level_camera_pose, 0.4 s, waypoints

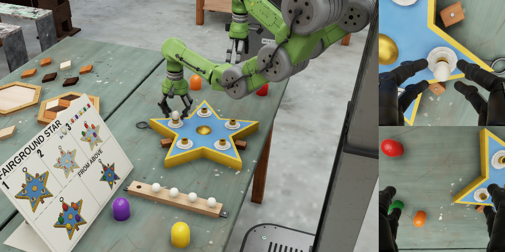R 187 713 1497, 0 100 0, -34 0 -94, 126, tips 18 -74 147, 18 74 147, -18 74 147, -18 -74 147. L -48 853 1321, 0 100 0, -98 0 19, 40, tips 18 28 146, 18 -28 146, -18 -28 147, -18 28 147. Base. Camera 941, 0 57 82, 100 0 0
R547678624500600500466500406126t500500500i500500500m500500500r500500500 L488713580500600500402500519040t500500500i500500500m500500500r500500500 B500500500

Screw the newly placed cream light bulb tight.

L489713583500600500402500519040
